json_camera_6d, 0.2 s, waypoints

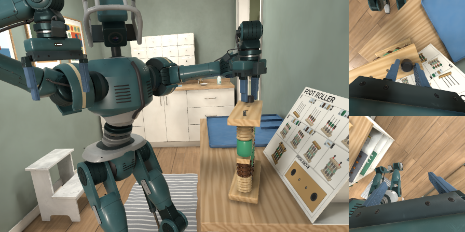R -271 -61 566, 7 97 25, -67 23 -71, 110. L 251 -63 779, 7 97 25, 84 -19 50, 37. Base. Camera 408, -7 -97 -25
{"right": {"position": [-0.271, -0.061, 0.566], "rotation": [0.742, 0.116, -0.661, -0.667, 0.227, -0.709], "gripper": 0.110}, "left": {"position": [0.251, -0.063, 0.779], "rotation": [-0.534, -0.177, 0.827, 0.843, -0.192, 0.503], "gripper": 0.037}, "base": [0.000, 0.000, 0.000]}

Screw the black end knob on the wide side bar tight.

{"right": {"position": [-0.271, -0.061, 0.566], "rotation": [0.742, 0.116, -0.661, -0.667, 0.227, -0.709], "gripper": 0.110}, "left": {"position": [0.250, -0.063, 0.779], "rotation": [-0.535, -0.176, 0.826, 0.842, -0.192, 0.504], "gripper": 0.035}, "base": [0.000, 0.000, 0.000]}
